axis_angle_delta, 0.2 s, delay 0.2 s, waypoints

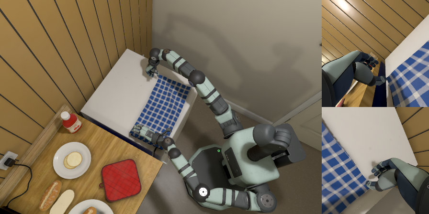R 365 -661 64, -43 30 -85, 74 -42 -52, 27, tips 13 20 105, 18 59 105, 3 59 105, -11 59 102. L 552 -330 81, 44 -45 -78, -57 53 -63, 40, tips 13 -14 104, 18 -66 105, 3 -66 105, -10 -66 102. Camera 609 90 1417, -15 -36 -92, -96 28 5

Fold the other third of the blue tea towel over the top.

right position: 1.3 4.2 -0.9; rotation: -0.47 -0.88 0.09 11.3; gripper: 2.3; thumb: 0.0 0.1 0.0; index: 0.0 -0.2 0.0; middle: -0.1 -0.2 0.0; ring: 0.0 -0.2 0.0
left position: -1.5 0.5 -1.2; rotation: -0.48 -0.49 -0.73 2.5; gripper: 2.9; thumb: 0.0 -0.6 0.0; index: 0.0 0.5 0.0; middle: 0.0 0.5 0.0; ring: 0.0 0.6 0.0
